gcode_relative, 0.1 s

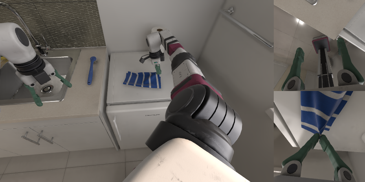R 369 -594 936, -23 -14 -96, 52 -86 0, 2. L 522 -78 1095, 0 0 -100, 0 -100 0, 100. Camera 99 -59 1454, 41 -48 -77, -77 -64 0

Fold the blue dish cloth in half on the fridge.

T1 G91 G1 X0.4 Y-8.5 Z-10.9 A0.0 B0.0 C0.0 S5.4
